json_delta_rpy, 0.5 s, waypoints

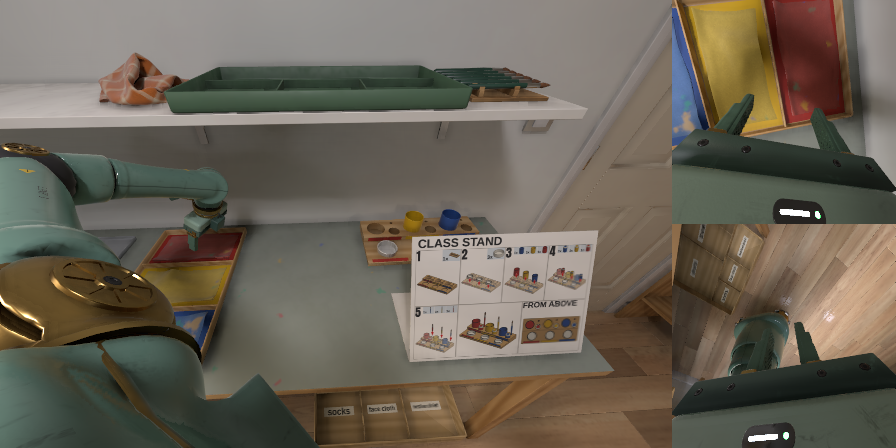R 361 -271 142, 5 0 -100, 0 -100 0, 30. L 272 708 136, -17 39 -90, 92 38 0, 80. Base. Head 41 39. Camera 116 56 628, 58 51 -63, 66 -75 0

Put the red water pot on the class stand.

{"right": {"position": {"x": -0.1, "y": 0.5, "z": 0.3}}, "left": {"position": {"x": -0.1, "y": 0.5, "z": -0.4}}, "base": {"forward": -82.5, "left": 75.6, "turn_left": 0.0}}
